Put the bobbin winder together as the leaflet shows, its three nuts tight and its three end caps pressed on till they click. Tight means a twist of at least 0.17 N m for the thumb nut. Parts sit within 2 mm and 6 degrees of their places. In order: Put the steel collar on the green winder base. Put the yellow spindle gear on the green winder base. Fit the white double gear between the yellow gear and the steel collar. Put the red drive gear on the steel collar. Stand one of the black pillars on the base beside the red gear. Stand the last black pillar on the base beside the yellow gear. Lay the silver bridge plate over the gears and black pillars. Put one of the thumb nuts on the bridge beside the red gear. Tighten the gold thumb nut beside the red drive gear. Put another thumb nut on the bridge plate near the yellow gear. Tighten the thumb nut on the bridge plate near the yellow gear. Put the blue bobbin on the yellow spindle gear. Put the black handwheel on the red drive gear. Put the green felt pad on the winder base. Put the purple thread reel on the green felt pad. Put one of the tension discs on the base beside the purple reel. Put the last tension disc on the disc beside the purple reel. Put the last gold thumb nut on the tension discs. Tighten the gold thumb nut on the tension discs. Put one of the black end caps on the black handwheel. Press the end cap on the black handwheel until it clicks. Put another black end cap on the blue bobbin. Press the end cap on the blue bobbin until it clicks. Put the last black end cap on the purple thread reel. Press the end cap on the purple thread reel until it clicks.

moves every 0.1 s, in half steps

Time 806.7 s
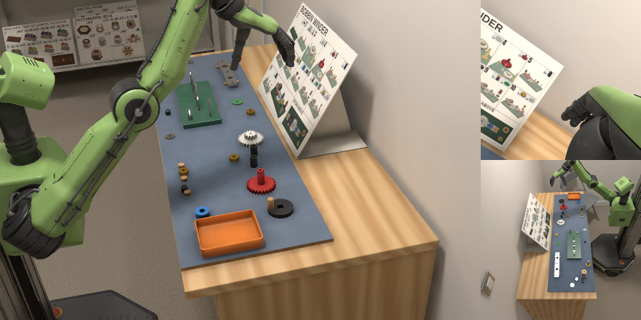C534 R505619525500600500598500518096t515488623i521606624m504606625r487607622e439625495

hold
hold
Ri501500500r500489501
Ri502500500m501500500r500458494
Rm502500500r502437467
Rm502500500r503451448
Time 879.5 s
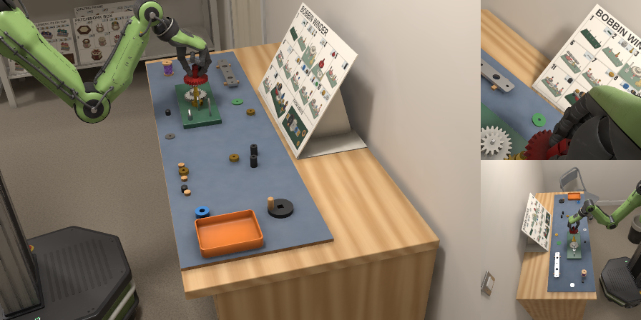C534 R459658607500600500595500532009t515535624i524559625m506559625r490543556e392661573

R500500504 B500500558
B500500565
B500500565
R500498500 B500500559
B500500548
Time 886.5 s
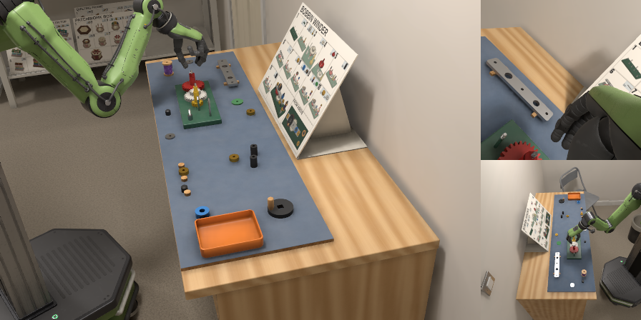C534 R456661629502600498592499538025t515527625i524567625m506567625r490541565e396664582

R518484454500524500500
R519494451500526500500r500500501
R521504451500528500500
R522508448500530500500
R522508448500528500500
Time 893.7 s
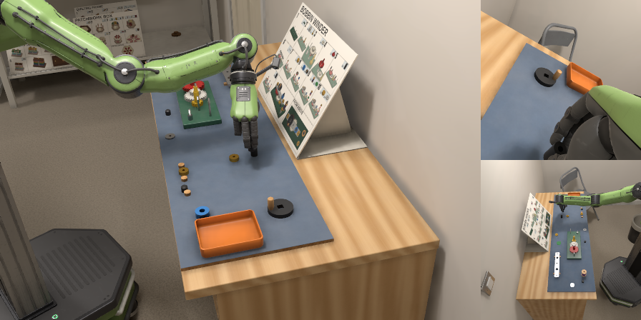C534 R497675536499600498496498400010t516536624i523562626m507560625r490542558e425634547

R486484533495472503500r500501498
R485484534495474503500
R485488534496474502500
R487492535496474502500
R490494535497474499500
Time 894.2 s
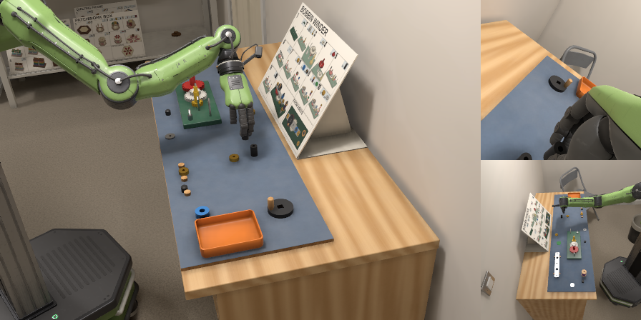C534 R493671545499600493521494402010t516536624i523562626m507560625r490543556e420638543

R488494536497474499500
R486494535498474501500
R484494536498474501500
R483494539500474500500
R482494546500472500500
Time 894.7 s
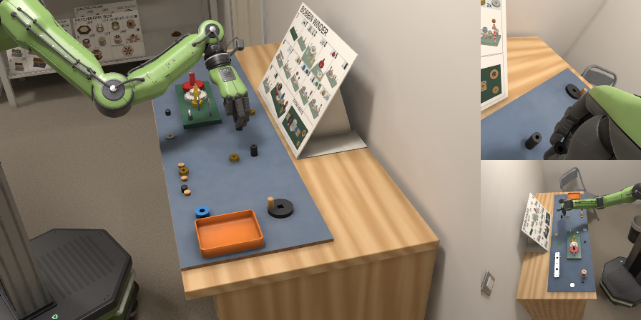C534 R489670554501600492544492411010t516536624i523562626m507560625r490543556e416642541

R481494550502472499500
R480492551502472499500
R480492551503472501500
R480492551503474503500
R480492551503476503500
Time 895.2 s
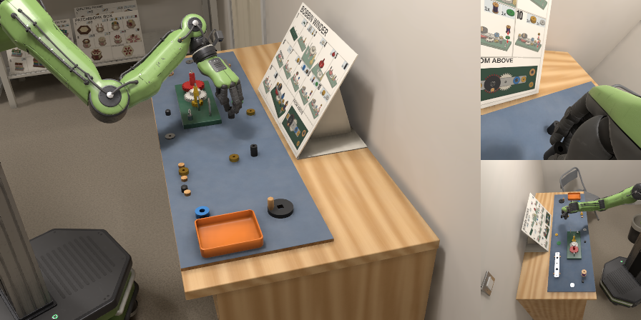C534 R483668567503600494565493424010t516536624i523562626m507560625r490543556e413646542

R481492550503476501500
R480492551503476501500
R480492551503476503500
R481492550503476503500
R482492552503476503500
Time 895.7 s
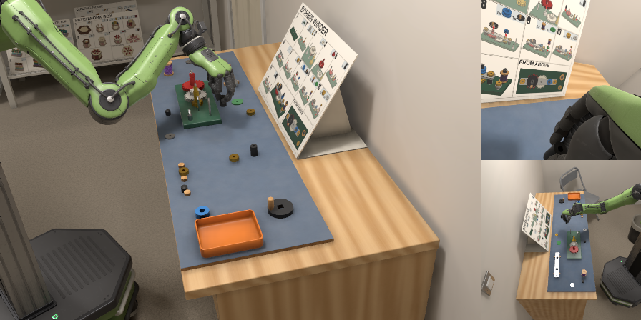C534 R478666580502600497580496441010t516536624i523562626m507560625r490543556e411650547

R481492553503476503500
R480492551503474503500
R480492551502472504500
R480492551501472502500
R481492553501470502500t499510497i499494498r500501500
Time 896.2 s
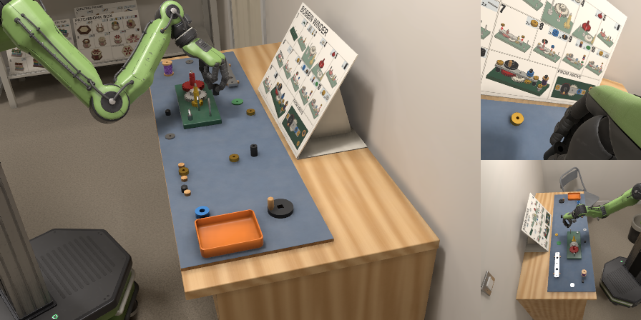C534 R473663593500600499592499462010t516536624i523562626m507560625r490543556e409654554

R481492553501470502500
R481492553500470500500
R481492553502468499500
R479492554500470500500
R478492552500470500500
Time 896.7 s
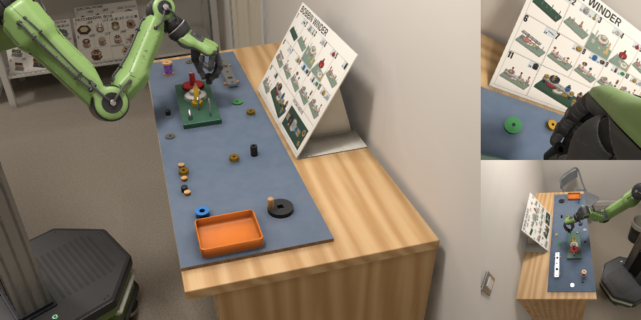C534 R468661607500600500599500489010t515536624i523561625m507560625r490543556e406658563

R481492553500470500500
R481492553500472500500
R479492554500472500500
R478492552500472500500
R478492552500474500500
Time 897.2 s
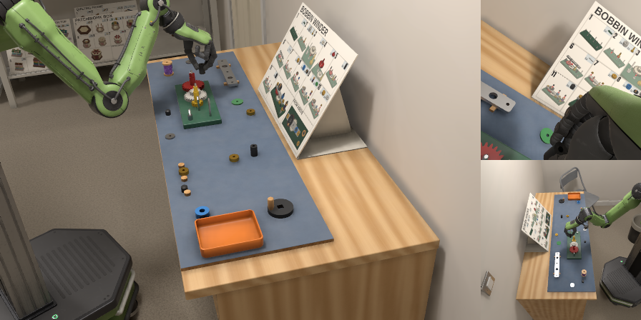C534 R462659620500600499599500516010t515536624i523561625m507560625r490543556e403660574

R481490553502474499500
R481492553500474500500
R479494554501474502500
R478492552501474502500
R478492552500474500500
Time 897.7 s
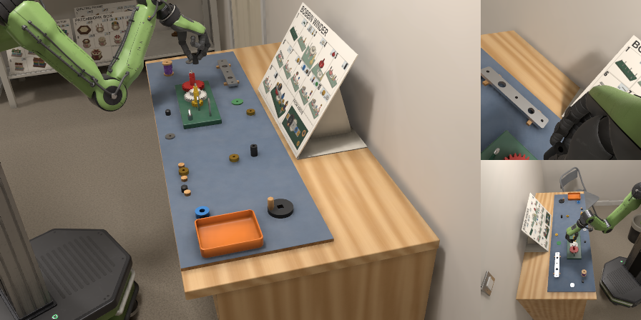C534 R457657634500600500592500539010t515536624i523561625m507560625r490543556e400661586

R478502557502472499500
R475522565502470499500
R478538552500474500500
R487544528500486500500
R495540509t501511497
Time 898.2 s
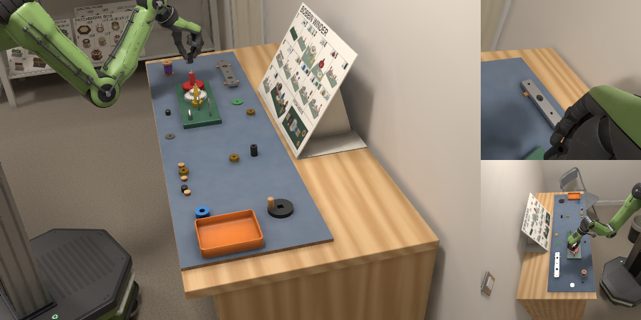C534 R452663646500600500582500558010t515536624i523561625m507560625r490543556e392662594

R498532501
R500520500
R498510501
hold
Rt500510497m499496499
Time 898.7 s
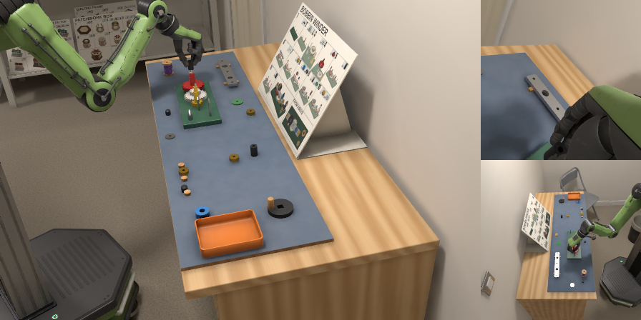C534 R451668646500600500581500558010t516536625i523561625m507560625r490543556e390664593

hold
hold
hold
R498502496502502499500
R496504495504502498500
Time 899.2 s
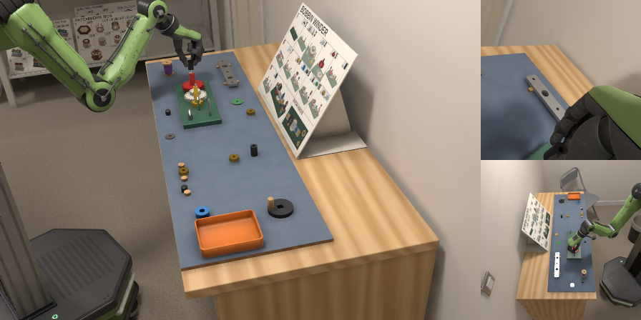C534 R451668646501600501582499558010t515536625i523561625m506560626r490543556e389664592

R496508495
R497510499502500499500
R500512500
R500512500
R500512500
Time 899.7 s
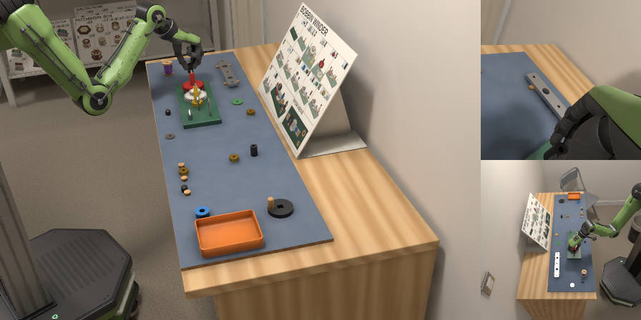C534 R451671646502600502582498557010t515536625i523561625m506560626r490543556e387666590

R499512498
R500512500
R500512500
R500512500
R500512500
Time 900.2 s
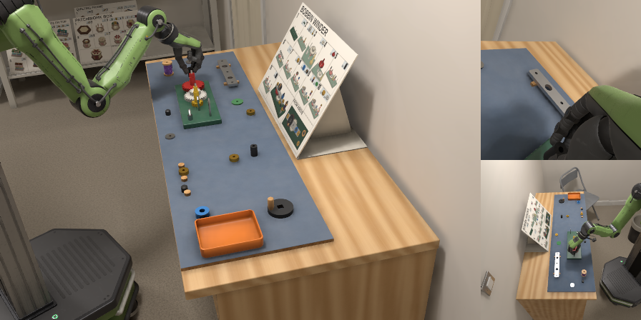C534 R451674646501600502582498557010t515536625i523561625m506560626r490543556e386667589

R500510500
R500510500
R500512500
R500514500
R500512500
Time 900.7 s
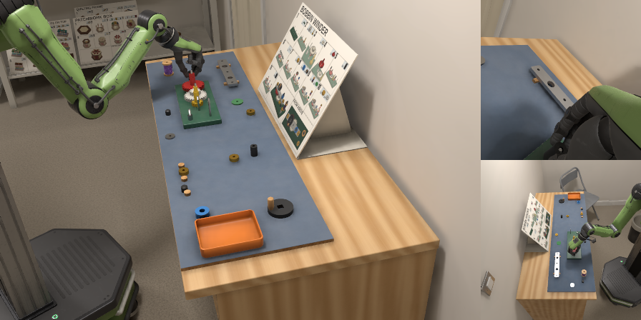C534 R451677646501600502582498557010t515536625i523561625m506560626r490543556e385667588

R500510500
R500510500
R500512500
R500512500
R500512500
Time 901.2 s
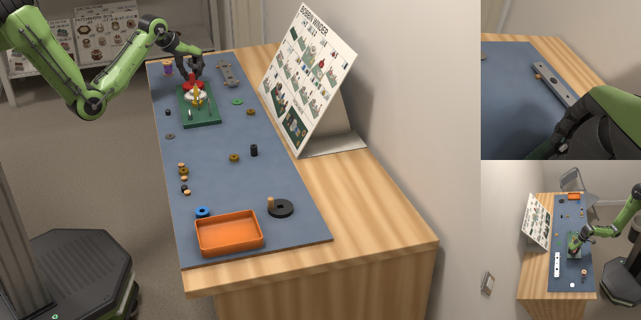C534 R451680646501600502582498557010t515536625i523561625m506560626r490543556e383668587

R500512500
hold
Rt499509497
hold
hold
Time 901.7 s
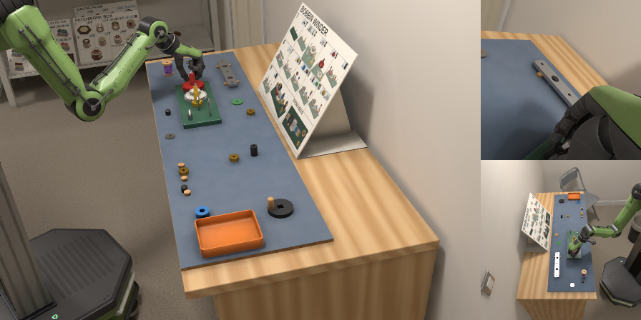C534 R451681646501600502582498557010t515536625i523561625m506560626r490543556e383668587

hold
R500500500t500507498i500496499m500497499
R500498500t500502500i500499500m500499500
Rt500499500i500501500m500501500
R500496500t500498500i499502500m500502500
R500482500t500497500i500503500m500503500
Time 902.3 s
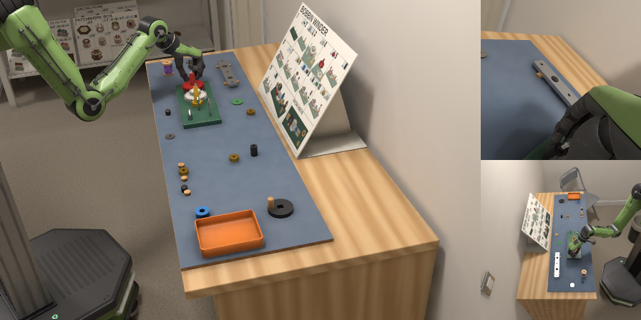C534 R451681646501600502582498557014t515533625i523563625m506561626r490543556e383668587

R500464500t500496500i500504500m500504500
R500440500t500494500i500505500m500505500r500498504
R503422497498502501500i500502500r500497506
R511420477498512501500r500497507
R522430457498522501500r500499506
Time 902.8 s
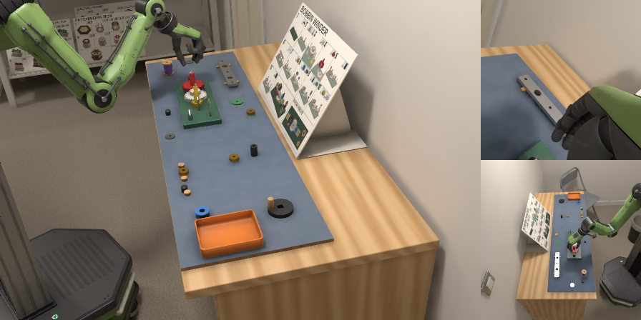C534 R452664643501600502585498552025t515527625i523567625m506567626r490540562e391664591

R525460449498526501500r500500504
R525488449500524500500
R523504450500524500500r500500501
R521504451500524500500
R521504451498524501500
